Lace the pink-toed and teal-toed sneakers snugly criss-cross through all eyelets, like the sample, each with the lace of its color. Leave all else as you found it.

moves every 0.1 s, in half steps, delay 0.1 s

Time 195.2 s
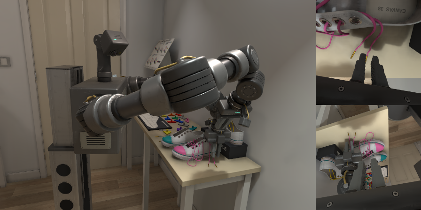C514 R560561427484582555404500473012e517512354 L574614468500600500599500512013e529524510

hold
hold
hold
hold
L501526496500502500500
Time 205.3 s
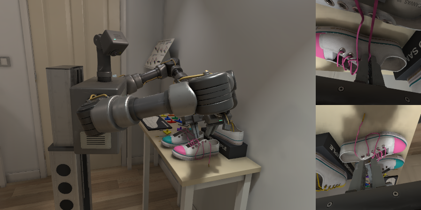C514 R562584468492588547406509468012e535520379 L557604496526590465593486533004e525516574

R480540583490500489500 L499502498465506489500
R485528562493500492500 L500502500477504493500
R490518539496500493500
R497508516
R499504503
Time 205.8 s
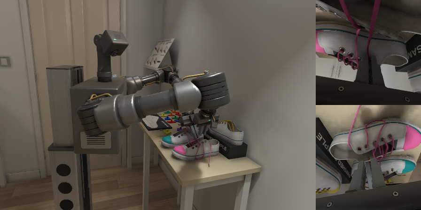C514 R559592485499591541407514467012e540522396 L557604496530579447593487533004e520528590

L499500498500500500500
hold
hold
hold
hold
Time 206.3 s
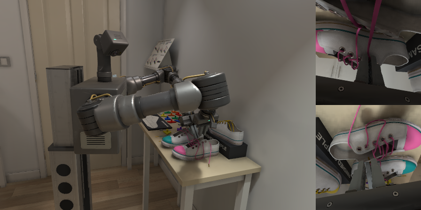C514 R559592485499591541407514467012e540522397 L557604496530579447593486533004e520528590

hold
hold
hold
hold
R499520511
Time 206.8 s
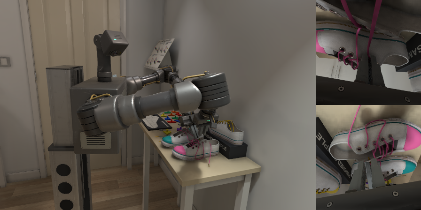C514 R559592485499591541407514467012e540522397 L557604496530579447593487533004e520528590

R501540521500502500500
R500550525
R501544521
R499534515
R499522509
